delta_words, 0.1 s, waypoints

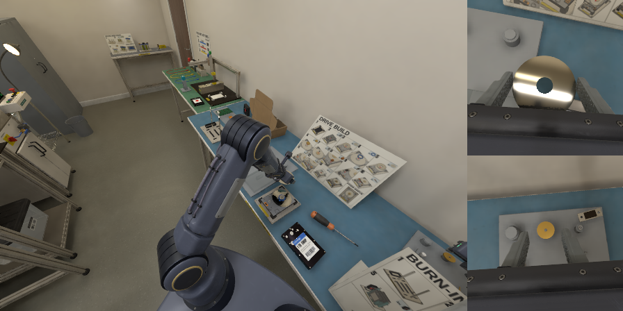R 812 654 128, 49 82 29, 51 0 -86, 47. L 268 653 493, 51 76 40, 62 0 -79, 92. Camera 736, 0 71 70, 100 0 0

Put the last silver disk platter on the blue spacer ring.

R down 1 tipaway 0 L left 29 down 12 near 96 cw 7 close 9
